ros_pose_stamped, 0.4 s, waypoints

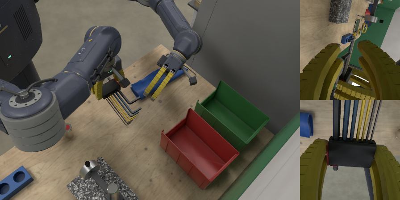R 424 9 1072, 0 0 -100, -51 -86 0, 72. L 574 28 1090, -25 -91 -34, 18 -39 90, 27. Camera 729 -486 1929, -15 51 -85, 93 37 6
right_pose: {position: {x: 0.4241, y: 0.0093, z: 1.0723}, orientation: {x: -0.965, y: 0.264, z: 0.000, w: 0.000}}
right_gripper: {position: 0.0717}
left_pose: {position: {x: 0.5736, y: 0.0284, z: 1.0903}, orientation: {x: 0.819, y: 0.007, z: -0.156, w: 0.552}}
left_gripper: {position: 0.0270}

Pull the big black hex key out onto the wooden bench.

right_pose: {position: {x: 0.4241, y: 0.0095, z: 1.0735}, orientation: {x: -0.965, y: 0.264, z: -0.003, w: 0.000}}
right_gripper: {position: 0.0619}
left_pose: {position: {x: 0.5621, y: 0.0326, z: 1.0991}, orientation: {x: 0.893, y: 0.188, z: -0.117, w: 0.391}}
left_gripper: {position: 0.0261}
